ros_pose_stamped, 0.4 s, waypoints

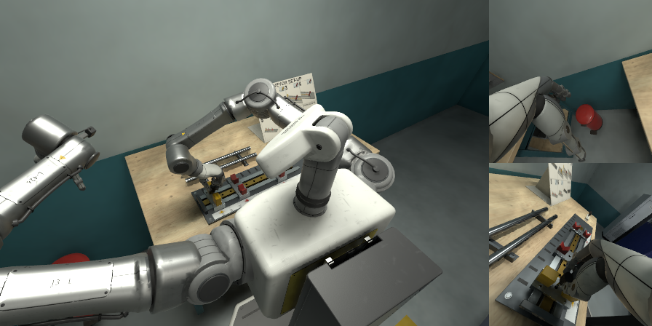R 480 89 99, 0 0 -100, 8 -100 0, 13, tips 16 35 134, 27 66 136, 6 63 134, -11 47 60. L 526 513 299, 0 0 -100, -82 -57 0, 104, tips 9 10 133, 25 -112 135, 7 -113 135, -11 -113 131. Base. Camera -172 264 815, 67 -33 -66, -44 -90 -1
right_pose: {position: {x: 0.4802, y: 0.0894, z: 0.0991}, orientation: {x: 0.999, y: 0.039, z: 0.000, w: 0.001}}
right_gripper: {position: 0.0132}
right_thumb: {thumb_x: 0.0160, thumb_y: 0.0349, thumb_z: 0.1340}
right_index: {index_x: 0.0266, index_y: 0.0658, index_z: 0.1357}
right_middle: {middle_x: 0.0065, middle_y: 0.0628, middle_z: 0.1344}
right_ring: {ring_x: -0.0108, ring_y: 0.0470, ring_z: 0.0601}
left_pose: {position: {x: 0.5258, y: 0.5127, z: 0.2988}, orientation: {x: -0.887, y: 0.463, z: -0.001, w: 0.001}}
left_gripper: {position: 0.1037}
left_thumb: {thumb_x: 0.0088, thumb_y: 0.0100, thumb_z: 0.1331}
left_index: {index_x: 0.0249, index_y: -0.1124, index_z: 0.1349}
left_middle: {middle_x: 0.0065, middle_y: -0.1126, middle_z: 0.1353}
left_ring: {ring_x: -0.0113, ring_y: -0.1133, ring_z: 0.1313}
base: {forward: 0.0000, left: 0.0000, turn_left: 0.000}

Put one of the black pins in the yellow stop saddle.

right_pose: {position: {x: 0.4795, y: 0.0897, z: 0.0943}, orientation: {x: 0.999, y: 0.039, z: -0.001, w: 0.001}}
right_gripper: {position: 0.0003}
right_thumb: {thumb_x: 0.0170, thumb_y: 0.0507, thumb_z: 0.1290}
right_index: {index_x: 0.0236, index_y: 0.0519, index_z: 0.1307}
right_middle: {middle_x: 0.0065, middle_y: 0.0608, middle_z: 0.1335}
right_ring: {ring_x: -0.0108, ring_y: 0.0464, ring_z: 0.0602}
left_pose: {position: {x: 0.5259, y: 0.5128, z: 0.2986}, orientation: {x: -0.886, y: 0.463, z: 0.001, w: -0.001}}
left_thumb: {thumb_x: 0.0088, thumb_y: 0.0099, thumb_z: 0.1331}
base: {forward: 0.0000, left: 0.0004, turn_left: 0.000}
